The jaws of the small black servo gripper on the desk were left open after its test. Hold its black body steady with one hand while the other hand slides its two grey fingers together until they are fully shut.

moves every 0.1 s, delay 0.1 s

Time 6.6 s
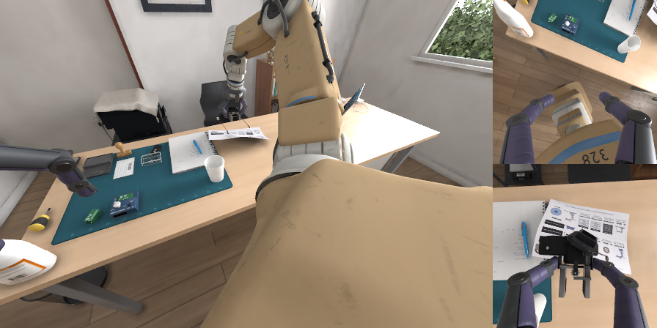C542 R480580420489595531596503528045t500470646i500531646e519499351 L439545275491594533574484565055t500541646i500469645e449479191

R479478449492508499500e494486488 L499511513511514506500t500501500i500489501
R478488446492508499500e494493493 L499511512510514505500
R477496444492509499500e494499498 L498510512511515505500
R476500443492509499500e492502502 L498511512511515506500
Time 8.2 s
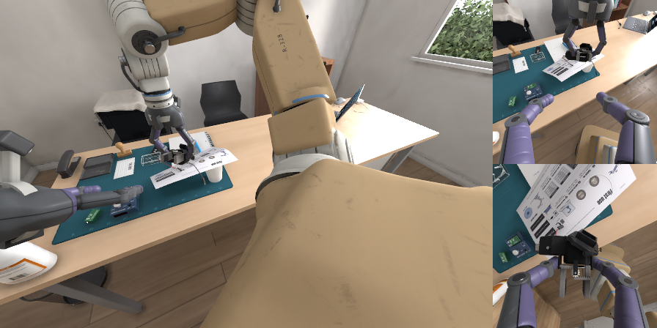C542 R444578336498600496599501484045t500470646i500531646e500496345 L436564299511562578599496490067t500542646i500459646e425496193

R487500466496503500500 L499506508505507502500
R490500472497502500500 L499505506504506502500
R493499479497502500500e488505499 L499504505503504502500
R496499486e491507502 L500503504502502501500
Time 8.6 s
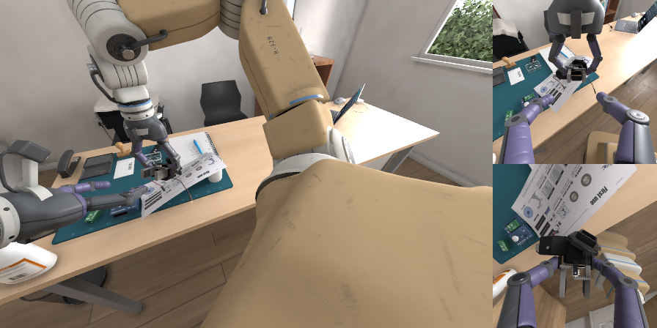C542 R440578326498600493598500481045t500470646i500531646e495496342 L435566303515559580598499482067t500542646i500459646e422500196

R498499492
L501500499501501500500
L500498498
hold
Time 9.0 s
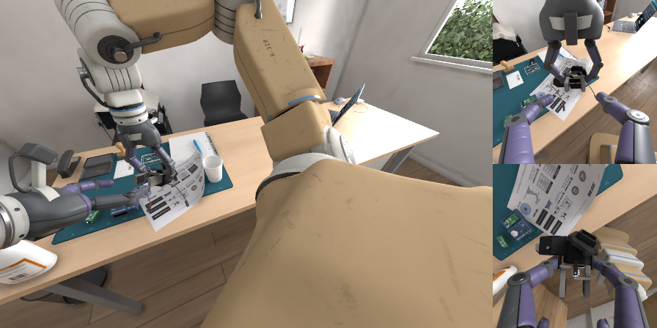C542 R439579323498600491598500480045t500470646i500531646e494497343 L435567304517557580598500480067t500542646i500459646e421501196

hold
hold
L501498498
R500499499 L502497498
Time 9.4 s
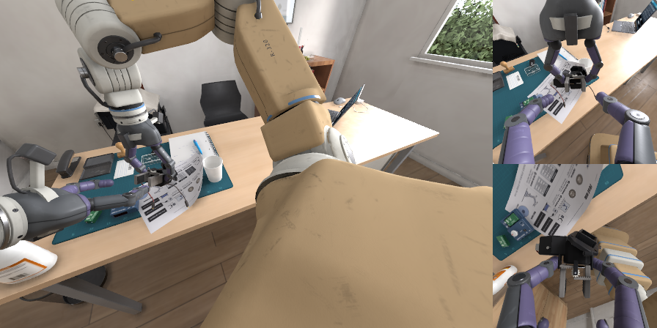C542 R439579323498600491598500480045t500470646i500531646e494497343 L435567304517557580598500480067t500542646i500459646e421502196

hold
L501498498
R501498499
hold
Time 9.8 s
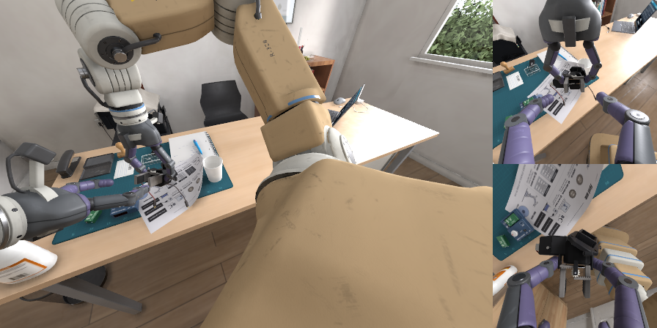C542 R439579324498600491598500480045t500470646i500531646e493497343 L435567303517557580598500480067t500542646i500459646e421501196

hold
hold
hold
hold
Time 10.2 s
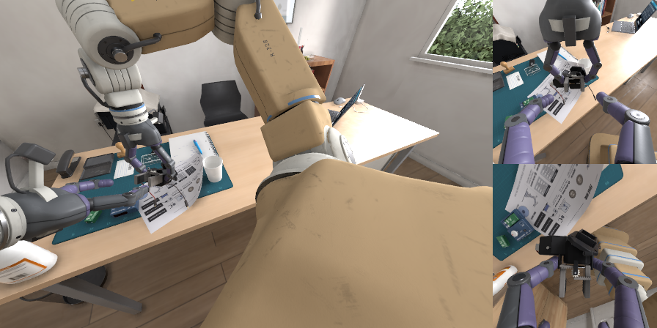C542 R439579324498600491598500480045t500470646i500531646e494497343 L435567303517557580598500480067t500542646i500459646e421501196

L501501502
L501504506500500501500
L501508510
L502510513500500501500
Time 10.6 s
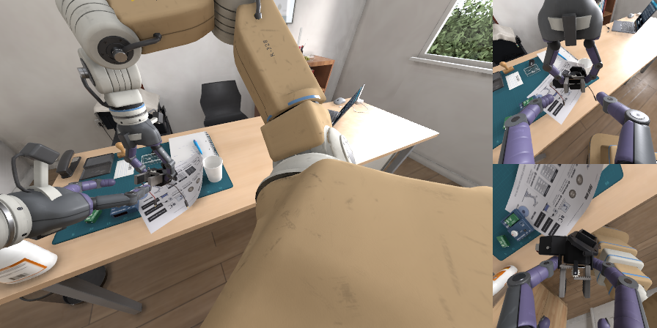C542 R439579324498600491598500480045t500470646i500531646e494497343 L435568305516557580598501480067t500542646i500459646e421503199

L503510514
L503509514501500501500
L503508512
L503506509t500495500i500505500
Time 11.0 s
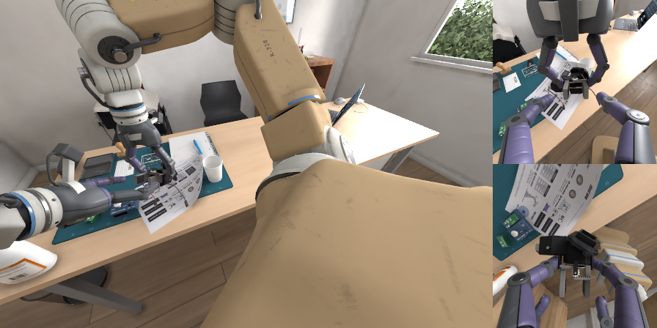C542 R439579324498600491598500480045t500470646i500531646e493497343 L436573312516558580598501479067t500542646i500459646e423508205

L502504506500500500500
L501503504t500495500i500505500
L501501502t500495500i500505500
Lt500497500
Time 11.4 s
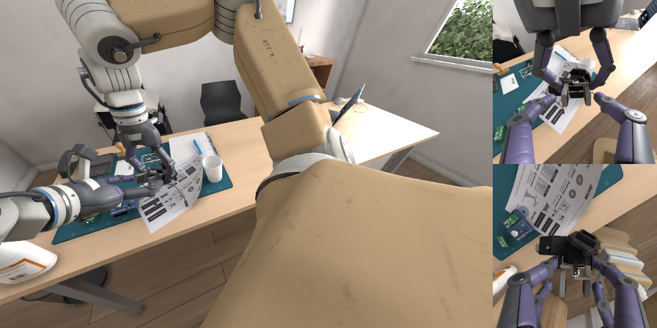C542 R439579323498600491598500480045t500470646i500531646e493497343 L437575315516558580598501479056t500536646i500464646e423510207

Lt500492498i500512498
Lt500498500i500503500
Lt500492499i500510499
Lt500487497i500515496
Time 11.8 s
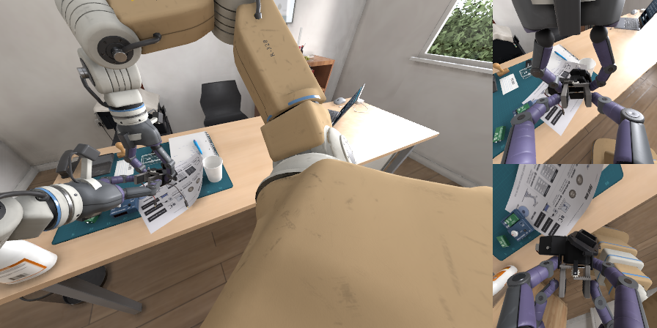C542 R439579323498600491598500480045t500470646i500531646e493497343 L437575315516558580598501479045t500532646i500471646e423510207

Lt500484496i500521494
hold
Lt500486497i500516496
Lt500487497
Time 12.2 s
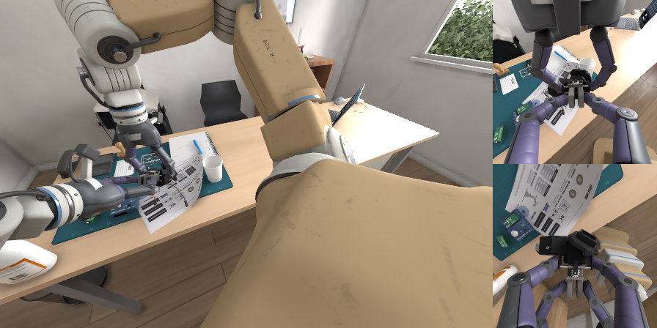C542 R439579323498600491598500480045t500470646i500531646e493497343 L437575315516558580598501479017t500520643i500486643e423510207

Lt500487496i500513496
Lt500486496i500516495
Li500517494
Lt500490497i500512496
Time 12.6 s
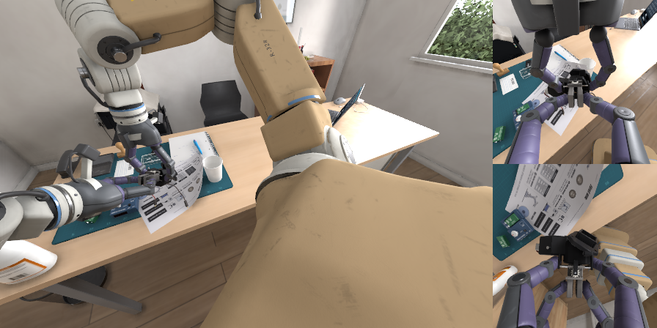C542 R439579324498600491598500480045t500470646i500531646e493497343 L437575315516558580598501479017t500518645i500485644e423510207

Lt500497499i500503499
Lt500501499i500499499
Lt500503499i500497499
Lt500505499i500494500
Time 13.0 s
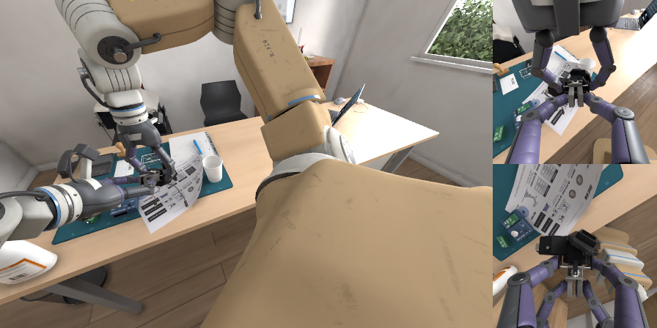C542 R439579324498600491598500480045t500470646i500531646e493497343 L437575315516558580598501479020t500520645i500484644e423510207

Lt500511501i500487502
Lt500510501i500488502
Lt500506501i500491502
hold
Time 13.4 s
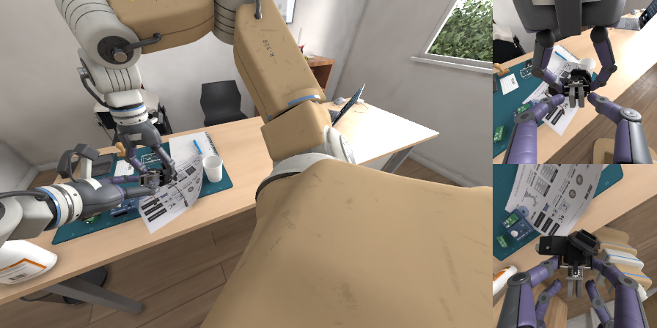C542 R439579323498600491598500480045t500470646i500531646e493497343 L437575315516558580598501479042t500531645i500473646e423510207

hold
L501498497t500507500i500492500
L500495494t500511500i500488500
R501498499 L499492490
R503498502 L497488485
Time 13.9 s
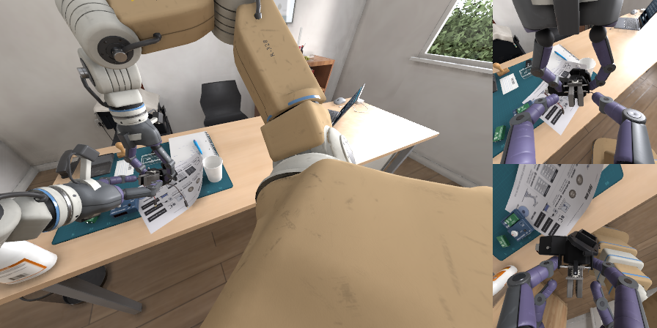C542 R439579324498600491598500480045t500470646i500531646e493497343 L436574313516557580598502479064t500541646i500461647e423508205

R505497506501500500500 L497485480
R508496511 L495482473
R511494517502500500500 L493479468
R514493523503500500500 L490477462
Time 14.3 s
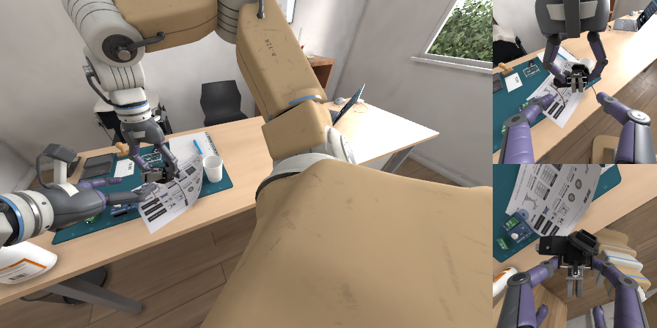C542 R441578327498600492598500480045t500470646i500531646e497497344 L435569305516557580598502480067t500542646i500459646e420502195

R517492528503500499500 L487477458e495481460
R521491535504500499500 L484478455
R524490541504500499500 L483480455
R526490544505500499500e520495502 L484483459
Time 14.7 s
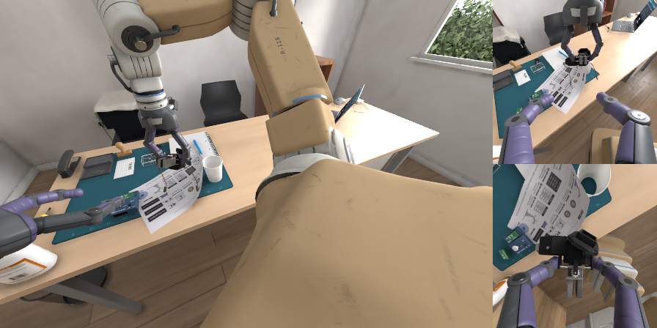C542 R448575341499600496598500480045t500470646i500531646e505496347 L429560288516557581598502480067t500542646i500458646e418495178

R527490547505500499500e518491497 L486486464
R527489548505500499500e516490495 L489488470
R527488548506500499500 L491490476
R529489548506500499500 L493492482
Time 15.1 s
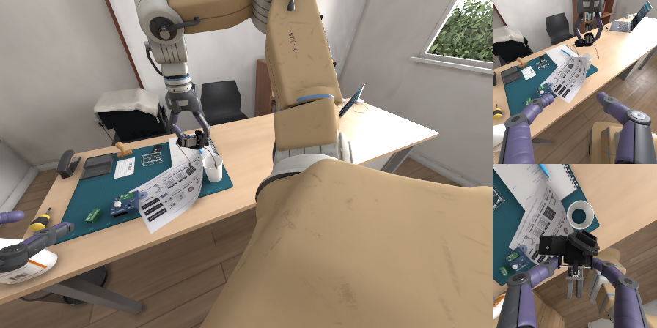C542 R459572361500600501598500480045t500470646i500531646e513493346 L423555275516557581598502480067t500542645i500458646e418493164

R532491546506500498500e511495497 L495494487
R539495541506500498500e517496498
R545498534506500499500e525498500
R551505521506499499500e535500499 L501499498
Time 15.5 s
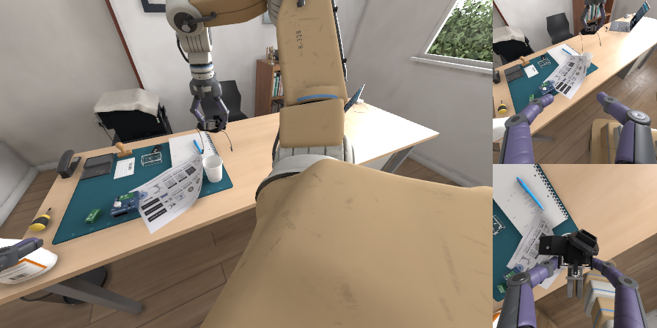C542 R473570379502600508598500480045t500470646i500531646e522492346 L421553271516557580598502479067t500542645i500458646e418493161

R554509510506500499500e543503499
R555514498506500498500e546504495
R554516491505500498500e546505492
R554519487505500498500e547508489
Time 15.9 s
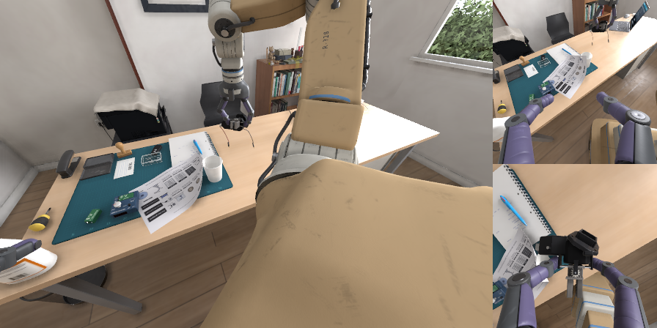C542 R494575382503599515598500481045t500470646i500531646e541494344 L421553271516557580598501479067t500542645i500458646e418493161

R553518486505500499500
R552518486505500498500
R552518486504500498500
R548517486504500498500
